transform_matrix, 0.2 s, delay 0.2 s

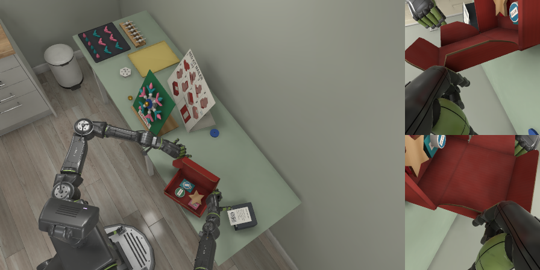R 647 -151 1027, 87 1 -50, -2 100 -1, 66, tips 15 -12 123, 15 94 127, 6 44 75, -10 40 66, -21 39 59. L 633 182 1030, 86 4 -50, -4 100 1, 71, tips 15 12 123, 15 -104 124, 6 -43 74, -10 -40 66, -21 -39 60. Base. Camera 224 -346 2444, 34 34 -88, 82 -57 10
right matrix: -0.501 -0.016 0.865 0.647 -0.016 1.000 0.009 -0.151 -0.865 -0.009 -0.501 1.027; gripper: 0.066; thumb: 0.015 -0.012 0.123; index: 0.015 0.094 0.127; middle: 0.006 0.044 0.075; ring: -0.010 0.040 0.066; little: -0.021 0.039 0.059
left matrix: -0.502 -0.040 0.864 0.633 -0.012 0.999 0.039 0.182 -0.865 0.009 -0.502 1.030; gripper: 0.071; thumb: 0.015 0.012 0.123; index: 0.015 -0.104 0.124; middle: 0.006 -0.043 0.074; ring: -0.010 -0.040 0.066; little: -0.021 -0.039 0.060
base: 0.000 0.000 0.000

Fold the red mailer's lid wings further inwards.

right matrix: -0.501 -0.016 0.865 0.648 -0.016 1.000 0.009 -0.153 -0.865 -0.010 -0.501 1.027; gripper: 0.068; index: 0.015 0.098 0.126; middle: 0.006 0.043 0.075
left index: 0.014 -0.107 0.123; middle: 0.006 -0.044 0.074; little: -0.021 -0.039 0.059
